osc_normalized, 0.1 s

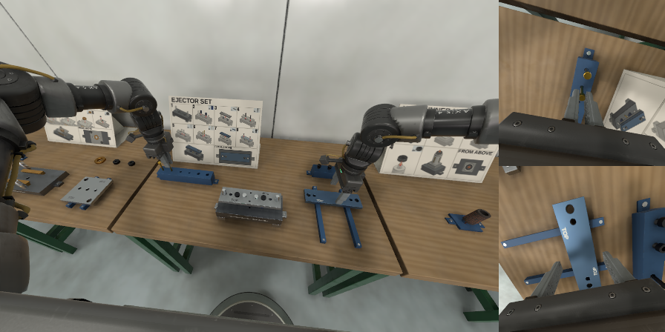R 519 -283 72, 0 0 -100, 100 -5 0, 76. L 588 385 92, 0 0 -100, 100 -5 0, 11. Base. Camera 131 7 578, 69 6 -72, 9 -100 0

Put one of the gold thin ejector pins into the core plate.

[0.000, 0.000, 0.000, 0.000, 0.000, 0.000, -0.38, -0.002, 0.000, 0.015, 0.000, 0.000, 0.000, 0.83, 0.000, 0.000, 0.000]
